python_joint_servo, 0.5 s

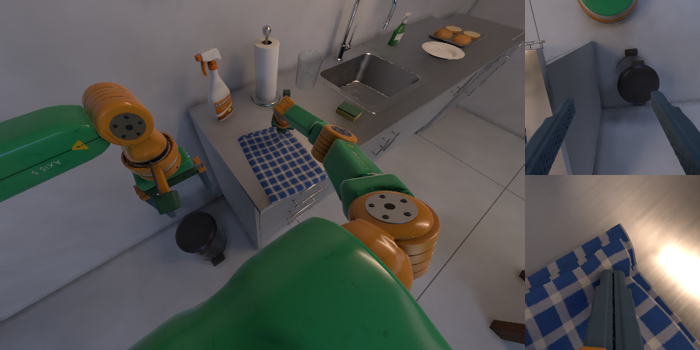R joints 59 39 -56 42 -140 59 54, 512 -424 928, 37 -38 -85, -74 -67 -2, 0. L joints 109 9 -94 92 -71 88 -98, 329 -2 1091, 0 0 -100, 0 100 0, 80. Torso joints 890. Head -35 57. Camera 109 -40 1445, 44 -31 -84, -57 -82 0
right.servo_j([1.023, 0.689, -0.970, 0.729, -2.449, 1.027, 0.948])
right.gripper.move(0.000)
left.servo_j([1.901, 0.164, -1.643, 1.610, -1.246, 1.544, -1.711])
left.gripper.move(0.080)
torso.move(0.890)
head.move(-0.605, 1.003)

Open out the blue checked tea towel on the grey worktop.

right.servo_j([0.982, 0.849, -0.923, 0.874, -2.220, 0.978, 0.544])
right.gripper.move(0.043)
left.servo_j([1.904, 0.168, -1.641, 1.621, -1.245, 1.543, -1.704])
